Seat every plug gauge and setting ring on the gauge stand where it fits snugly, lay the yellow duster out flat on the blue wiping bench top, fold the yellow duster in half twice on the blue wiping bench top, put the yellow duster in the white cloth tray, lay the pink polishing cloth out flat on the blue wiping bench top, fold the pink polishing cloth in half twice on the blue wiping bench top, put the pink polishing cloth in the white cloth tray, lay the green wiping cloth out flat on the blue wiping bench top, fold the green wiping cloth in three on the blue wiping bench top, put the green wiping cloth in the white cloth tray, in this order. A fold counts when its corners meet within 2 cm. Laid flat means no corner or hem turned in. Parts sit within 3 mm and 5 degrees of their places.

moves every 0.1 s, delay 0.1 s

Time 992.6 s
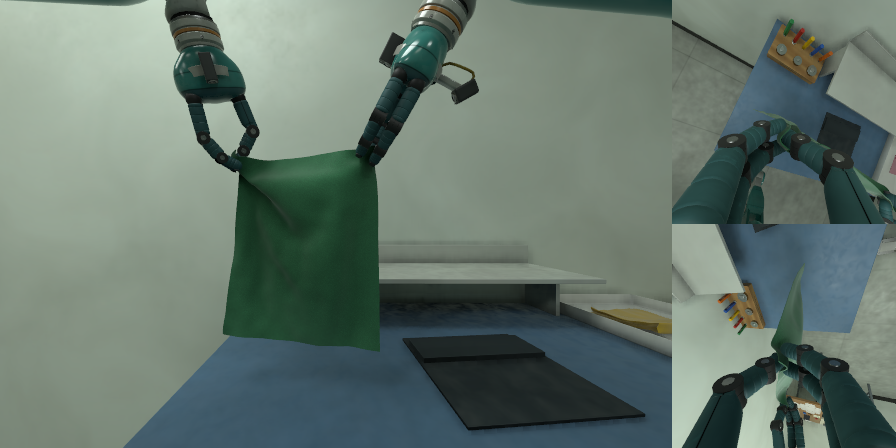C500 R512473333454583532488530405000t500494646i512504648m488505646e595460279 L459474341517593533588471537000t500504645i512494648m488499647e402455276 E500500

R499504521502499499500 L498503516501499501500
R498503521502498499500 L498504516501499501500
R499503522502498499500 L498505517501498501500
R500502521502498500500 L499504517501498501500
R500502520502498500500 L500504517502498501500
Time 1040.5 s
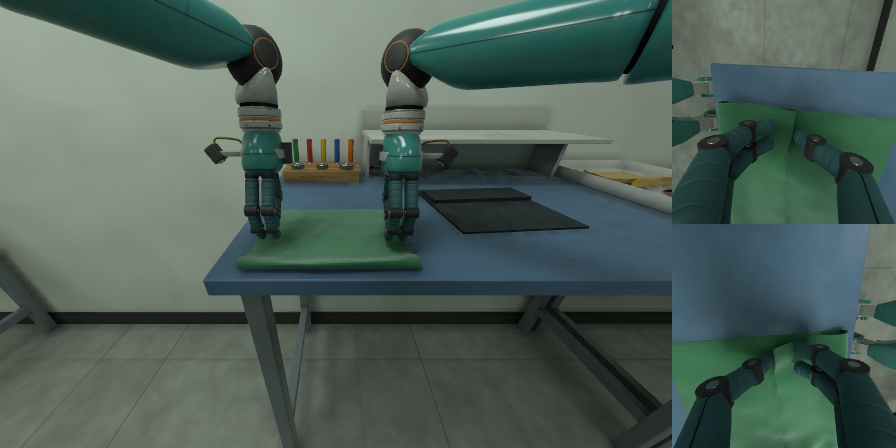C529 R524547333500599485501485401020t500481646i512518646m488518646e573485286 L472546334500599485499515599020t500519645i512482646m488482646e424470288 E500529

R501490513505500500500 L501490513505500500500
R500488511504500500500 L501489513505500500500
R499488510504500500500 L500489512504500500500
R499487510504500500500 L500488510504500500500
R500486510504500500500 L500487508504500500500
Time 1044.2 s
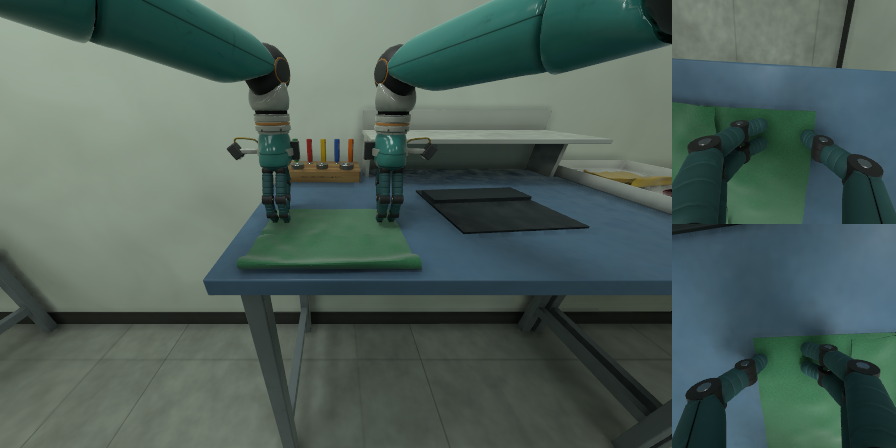C529 R524549355500600499500499400036t500473645i512526646m488526647e552481288 L472549355500600498500502600036t500527645i512474646m488474646e441476289 E500529

hold
Rt500505500i500496500m500495500 Lt500496500i500504500m500505500
hold
R500503500i500496500 Li500504500
Rt500505500i500496500m500495500 Lt500496500i500504500m500505500
Rt500505500i500496500 Li500504500m500505500
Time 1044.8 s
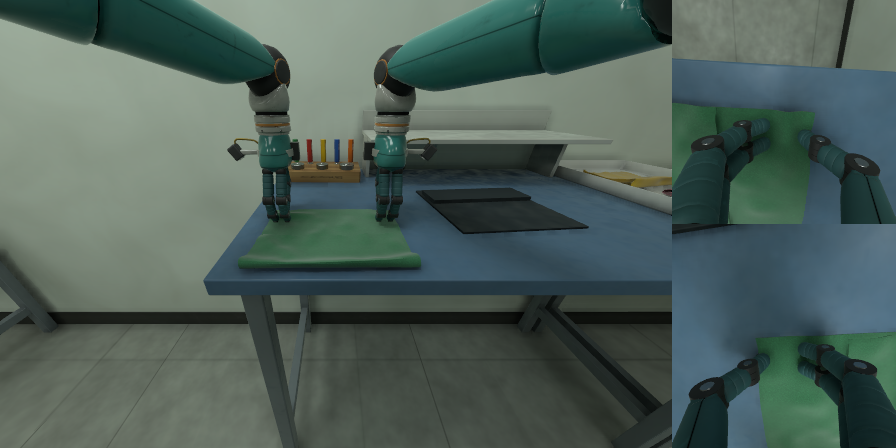C529 R524549356500600499500499400029t500476645i512523646m488522646e552482288 L472549355500600499500501600028t500523645i512477646m488478646e442476289 E500529

Rt500505500m500495500 Lt500497500i500504500
Rt500505500i500496500m500495500 Lt500497500i500504500m500505500
Rt500505500i500496501 Lt500497500i500504500m500505500
Rt500505500m500496500 Lt500497501i500504501m500505500
Rt500505500i500496500m500496500 Lt500497501i500504501m500505500
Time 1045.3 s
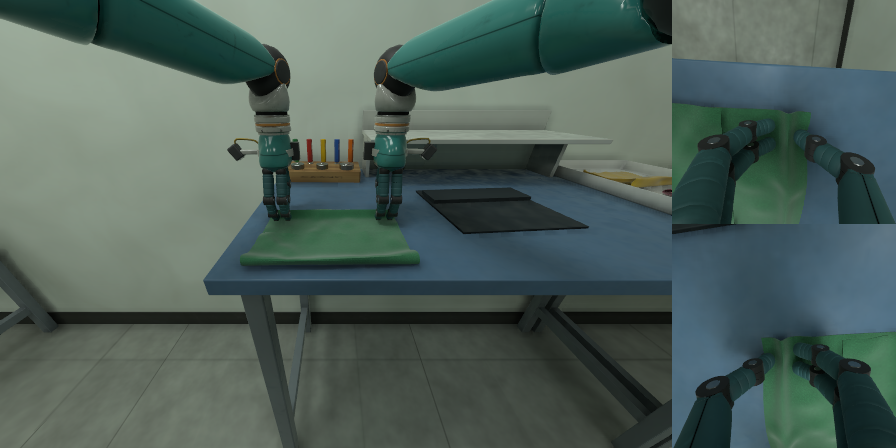C529 R524549356500600499500499400018t500482646i512517646m488516646e552482288 L472549355500600499500501600018t500519645i512483646m488485647e442476289 E500529

Rt500505500i500495500m500496500 Lt500497501i500504500m500505500
Rt500505500m500495500 Lt500496500i500505500m500505500
Rt500505500i500496500 Lt500495500i500505500m500505500
Rt500505500i500496500m500495500 Lt500495500i500505500m500505500
Rt500505500i500496500m500495500 Lt500496500i500505500m500505500
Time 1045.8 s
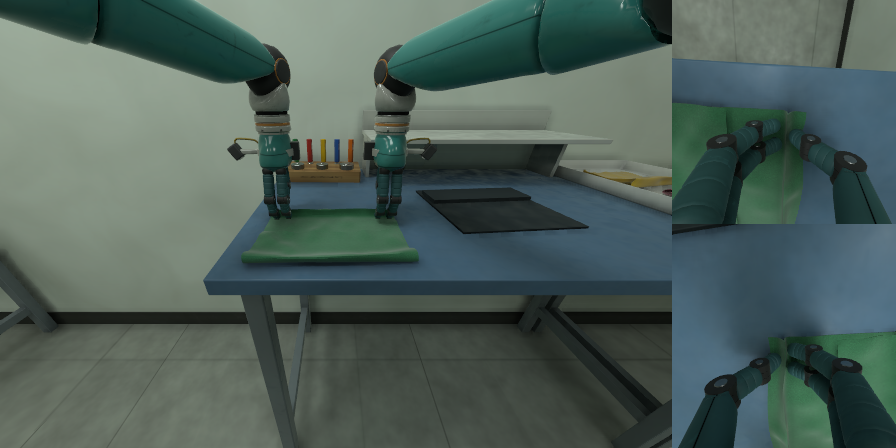C529 R524549356500600499500499400004t500490645i512511646m488510646e552482288 L472549355500600499500501600004t500512645i512490647m488492647e442476289 E500529

Rt500505500i500496500 Lt500496500i500505500m500505500
Rt500506500i500496500m500495500 Lt500495500i500505500m500506500
Rt500502499i500495500m500494500 Li500506500
Rt500501499i500494500m500493499 Lt500499499i500507499
Ri500493499m500497498 Lt500495498i500505498m500506498
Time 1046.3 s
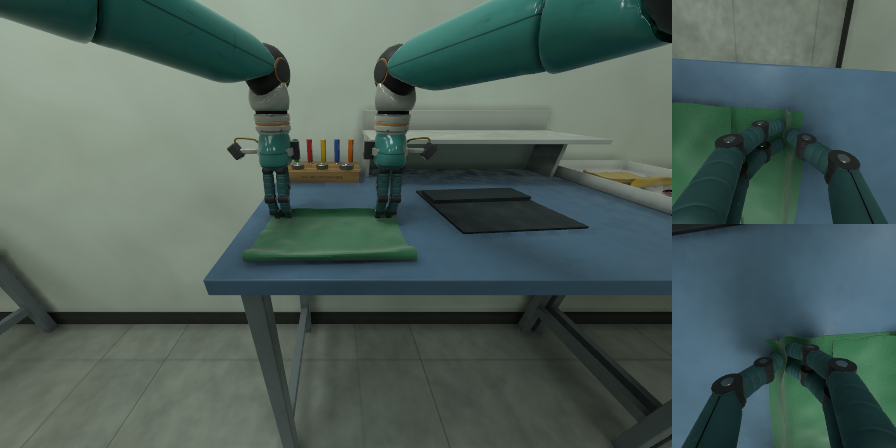C529 R524549356500600499500499400000t500491647i512509647m488508648e552481288 L472548355500600499500501600000t500511647i512493648m488495648e442476289 E500529

Rt500504499i500498499m500497499 Lt500489495i500508496m500510495
R500504501t500509497i500495498m500494498 L499502501t500483492i500511494m500513493
Rt500514494i500492496m500489496 Lt500481491i500513493m500515492
R500503500t500518491i500487494m500485493
Lm500515493
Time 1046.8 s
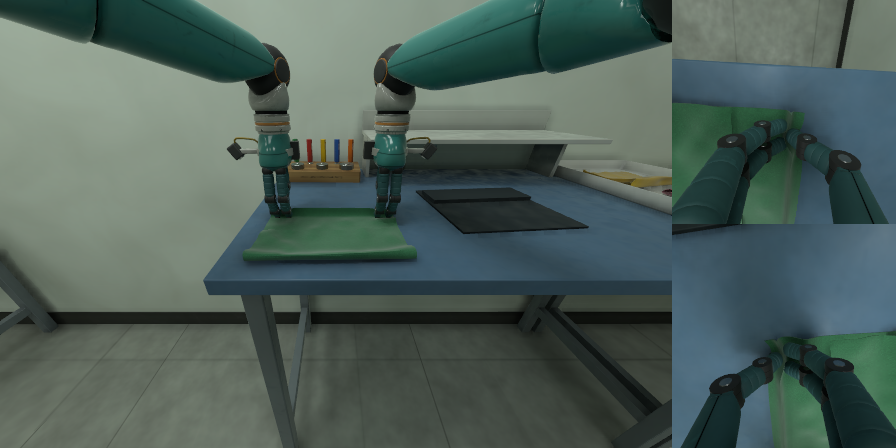C529 R524549356500600499500499400000t500490647i512507647m488506647e552481288 L472549355500600499500501600000t500511646i512495647m488496648e441476289 E500529

Rt500518491
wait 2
R500500499 L500498499
R500496498501500500500 L500494498501500500500
R500492496 L500490497502500500500
R501489494502500500500 L500488495502500500500e486486500
R500490494502500500500 L500490493502500500500
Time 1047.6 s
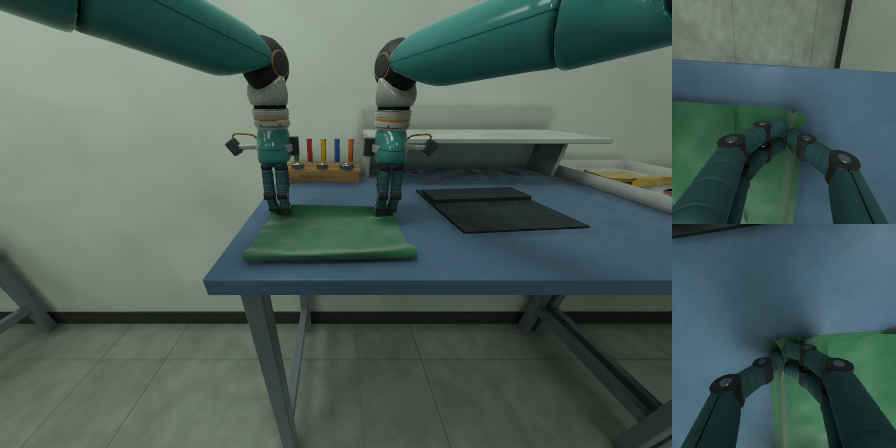C529 R524547355500600500501500400000t500491647i512507647m488506647e557481288 L473546354500600500500500600000t500510646i512496647m488496648e437474289 E500529

R500491494502500500500 L499491493502500500500
R500493493502500500500 L499493493502500500500
R501493492502500500500 L499493493502500500500
R502494491502500500500 L500494491502500500500
R502495490503500501500 L500495490503500500500
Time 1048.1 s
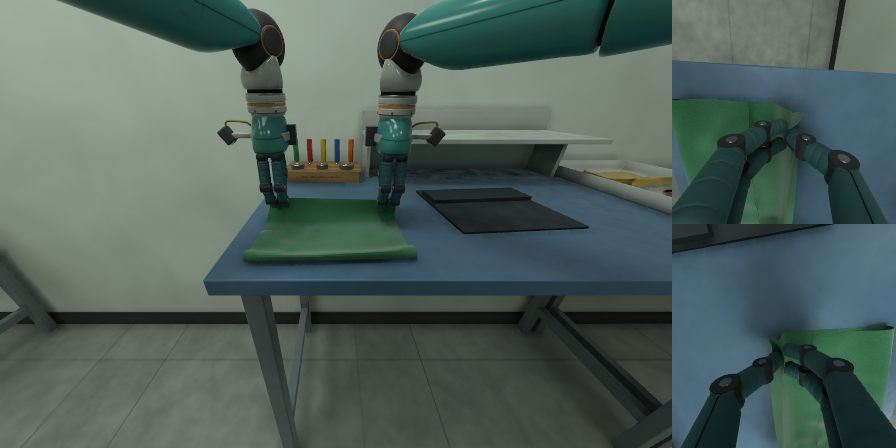C529 R524542351500600505501505400000t500491647i512507647m488506647e567480288 L473541351500600505500495600000t500510646i512496647m488496648e429468289 E500529

R502496491 L499496491
R502497493502501500500 L499497493502500500500
R501499496 L499499496
hold
hold
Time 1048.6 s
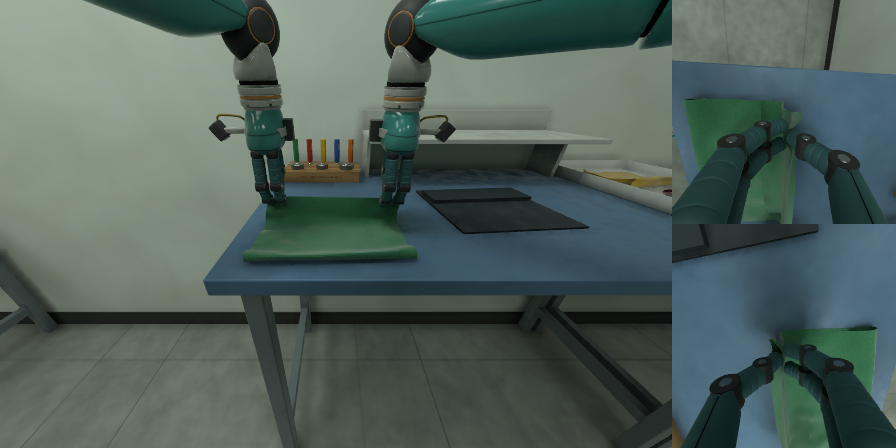C529 R524539347500600509500509400000t500491647i512507647m488506647e574480287 L473539347500600509500491600000t500510646i512496647m488496648e423465288 E500529

hold
L500501500
hold
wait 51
R501499497 L499500497
R501498493 L499499493
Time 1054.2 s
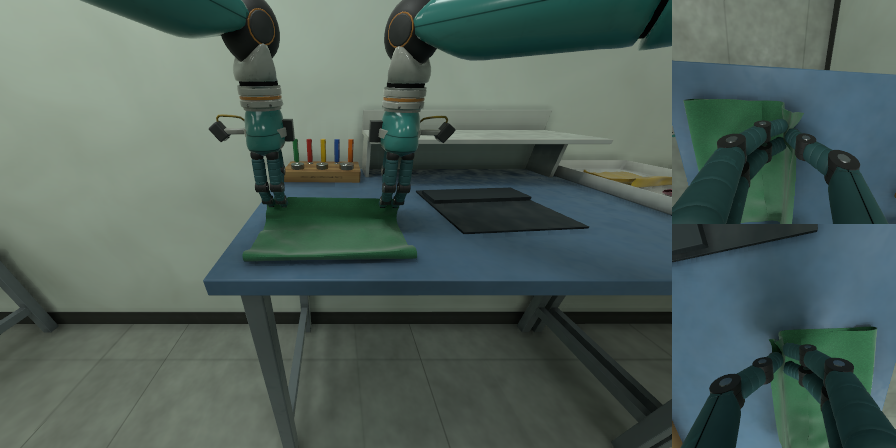C529 R524539347500600509500509400000t500491647i512507647m488506647e575480287 L473539346500600509500491600000t500510646i512496647m488496648e423465287 E500529

R500498490e509496499 L499499489
R500498489 L499499487
R499498488 L499499487
R500499488499500500500 L499499487499499500500
R500500487 L500501487e495495498
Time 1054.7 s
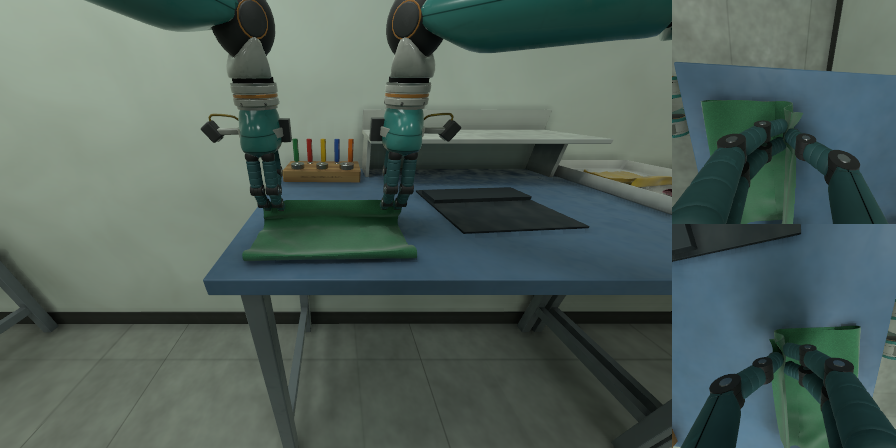C529 R524538342500600509500509400000t500491647i512507647m488506647e578479286 L472538341500600509500491600000t500510646i512496647m488496648e419463287 E500529

R501501486498500500500 L501503487498500500500
R501503487497500500500 L501504488498500500500
R501506487497500500500 L500506488497500500500
R499507488497500500500 L499506489496500500500
R499507489496500500500 L500506490496500500500
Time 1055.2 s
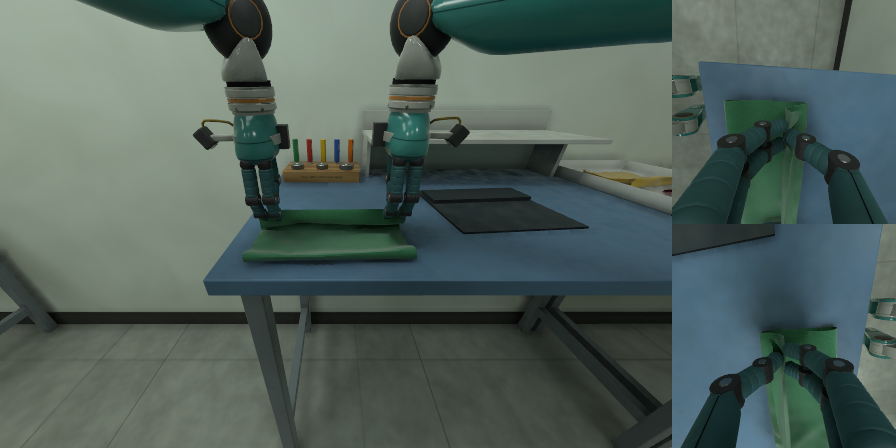C529 R524540335500600505500505400000t500491647i512507647m488506647e582480285 L473540334500600506500494600000t500510646i512496647m488496648e416463286 E500529

R499507491496500500500 L501507491497500500500
R500507493497500500500 L501507493497500500500
L501505496
R500502499
hold
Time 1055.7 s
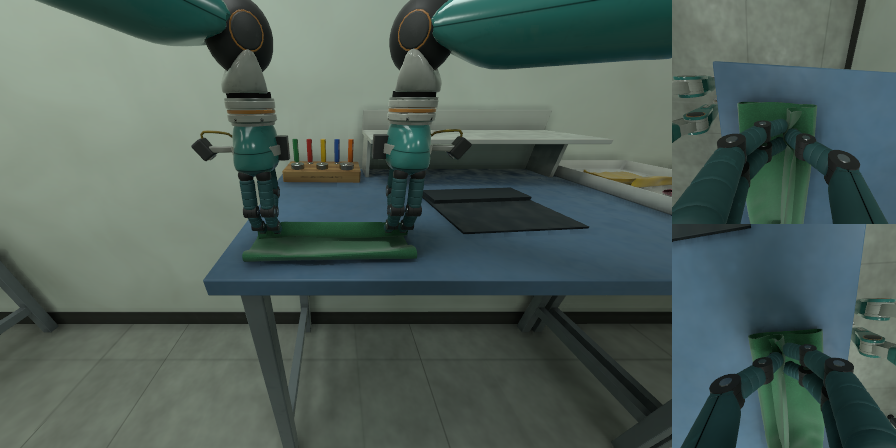C529 R524543331500600500500500400000t500491647i512507647m488506647e582482284 L473543330500600500500500600000t500510646i512496647m488497648e416465286 E500529

hold
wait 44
R500501498 L499501498
R500503496 L499502496
R501505495 L499504495
R501505494 L500505495
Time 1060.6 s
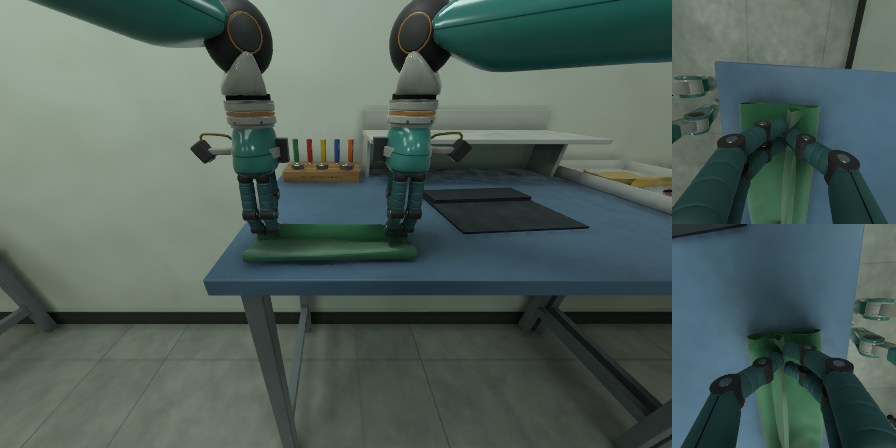C529 R524544329500600500500500400000t500491647i512507647m488506647e583483284 L473544329500600500500500600000t500510646i512496647m488497648e415465285 E500529

R501504495 L500505495
R500503497 L500504496
R500502498
hold
hold
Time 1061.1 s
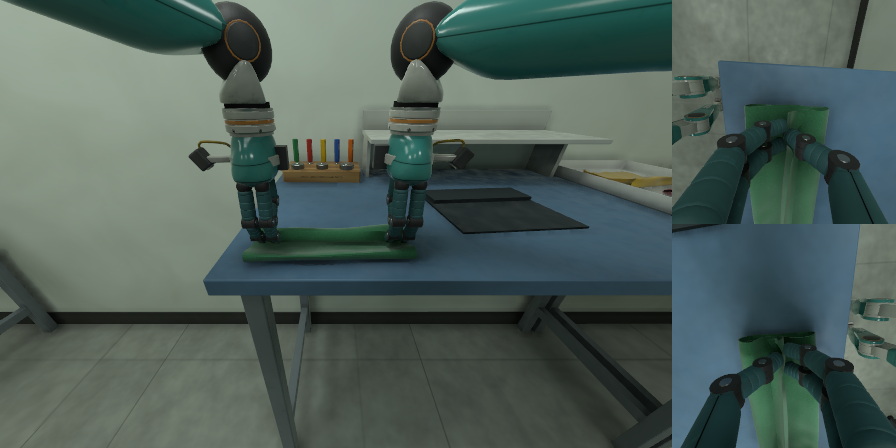C529 R524546328500600500500500400000t500491647i512507647m488506647e584484283 L473546327500600500500500600000t500510646i512496647m488497648e415465285 E500529

hold
Rt500515492i500490495m500489494 Lt500486493i500509495m500511494
Rt500501497i500503498m500502498 Lt500499497i500496498m500497497
Rt500486499i500516500m500517500 Lt500514499i500481500m500481499
Rt500481500i500521500m500522500 Lt500520500i500477500m500478499
Rt500481500 Lt500519501i500480501m500478501
Rt500490500 Lt500510500i500490500m500488500
Lt500503500m500495500
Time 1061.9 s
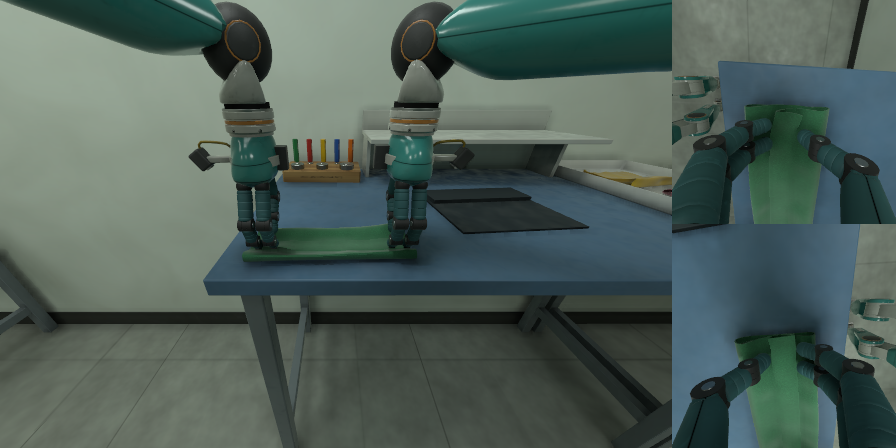C529 R524546328500600500500500400033t500474646i512524647m488524647e584484283 L473546327500600500500500600033t500526645i512476646m488477646e415465285 E500529

Li500499500
R500500500499500500500 L500500500499500500500
R499500500497500500500 L500500499497500500500
R499499499493500500500 L500500498493500500500
R499499498490500500500 L499499498490500500500
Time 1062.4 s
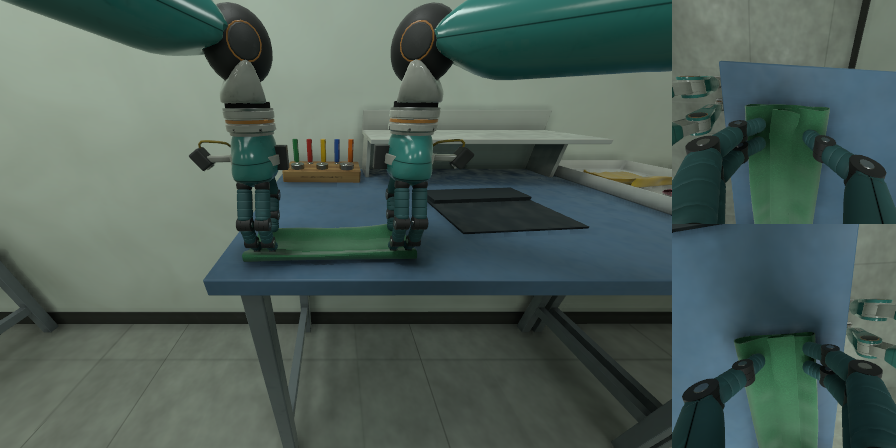C529 R524546327500600498500498400041t500470645i512528646m488528647e583484284 L473546327500600498500502600040t500529645i512472646m488472646e415466285 E500529

R499499498489500500500 L499499498489500500500
R500499498492500500500 L500499498492500500500
R501499498495499500500 L501499499495500500500
R501499499 L501500499
R500500500500500500500
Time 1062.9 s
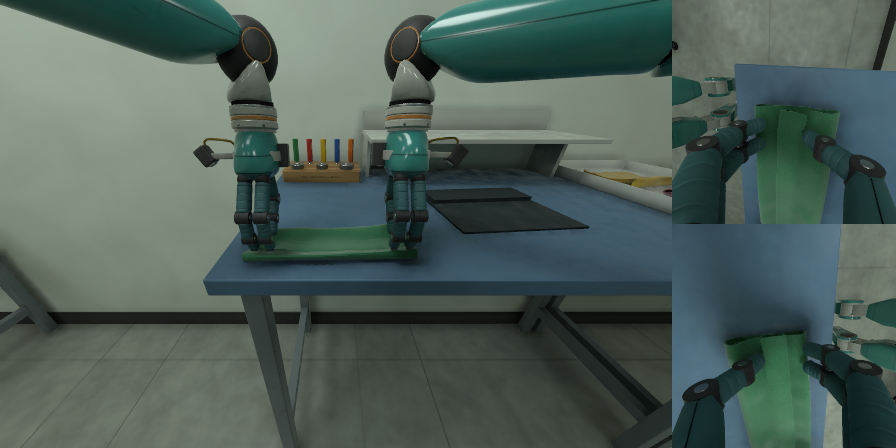C529 R524545326500599483500483401041t500470645i512528646m488528647e578484285 L473545325500599483500517599040t500529645i512472646m488472646e419468287 E500529

hold
R500500500
R500500500498500500500 L500500501499500500500
R501500502496500500500 L500499502496500500500
R500501504493500500500 L500500504493500500500
